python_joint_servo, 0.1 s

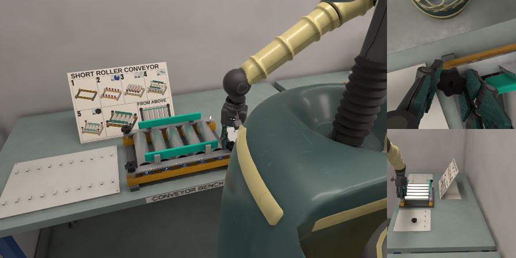R joints 128 31 51 134 -76 -57 122, 499 -62 100, 0 0 -100, 55 83 0, 36. Torso joints 603. Base. Camera -157 282 659, 79 -24 -56, -31 -95 -2
arm.servo_j([2.227, 0.550, 0.893, 2.344, -1.334, -0.997, 2.121])
arm.gripper.move(0.036)
torso.move(0.603)
base.move(0.000, 0.000, 0.000)

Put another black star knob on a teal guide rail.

arm.servo_j([2.261, 0.528, 0.858, 2.344, -1.313, -0.962, 2.509])
arm.gripper.move(0.051)
torso.move(0.602)
